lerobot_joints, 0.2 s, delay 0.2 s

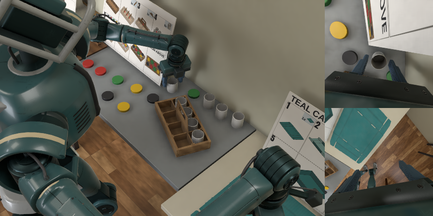R joints 95 55 -75 84 -89 109 -150, 500 -344 343, 0 0 -100, 0 -100 0, 110. L joints 22 56 -31 95 50 -95 129, 406 427 48, -6 18 -98, 95 32 0, 58. Torso joints 439. Base. Camera 269 -727 1124, 6 68 -73, 100 -8 1
{"right_j1.pos": 94.7, "right_j2.pos": 54.5, "right_j3.pos": -75.4, "right_j4.pos": 84.3, "right_j5.pos": -89.0, "right_j6.pos": 108.7, "right_j7.pos": -149.7, "right_grip.pos": 100, "left_j1.pos": 21.5, "left_j2.pos": 56.1, "left_j3.pos": -30.6, "left_j4.pos": 95.3, "left_j5.pos": 49.9, "left_j6.pos": -95.2, "left_j7.pos": 129.3, "left_grip.pos": 53, "t1.pos": 438.6, "forward.pos": 0.0, "left.pos": 0.0, "turn_left.pos": 0.0}

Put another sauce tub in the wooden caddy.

{"right_j1.pos": 94.7, "right_j2.pos": 54.5, "right_j3.pos": -75.4, "right_j4.pos": 84.2, "right_j5.pos": -89.0, "right_j6.pos": 108.7, "right_j7.pos": -149.7, "right_grip.pos": 100, "left_j1.pos": 21.5, "left_j2.pos": 56.1, "left_j3.pos": -30.6, "left_j4.pos": 95.2, "left_j5.pos": 49.9, "left_j6.pos": -95.2, "left_j7.pos": 129.3, "left_grip.pos": 34, "t1.pos": 438.6, "forward.pos": 0.0, "left.pos": 0.0, "turn_left.pos": 0.0}
